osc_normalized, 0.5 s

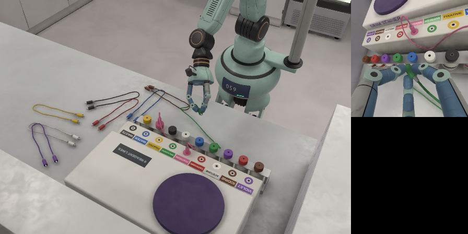R 533 23 187, 67 36 -65, -27 -70 -67, 12, tips 0 -16 147, 12 4 147, -12 4 147. Base. Camera 1360 392 1027, -62 -35 -70, -50 86 1

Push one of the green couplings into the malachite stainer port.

[0.113, -0.052, 0.117, -0.401, -0.040, 0.333, 1.00, 0.000, 0.000, 0.000, 0.000, 0.000, 0.000, 0.000, 0.000, 0.000, 0.000, 0.000, 0.000]
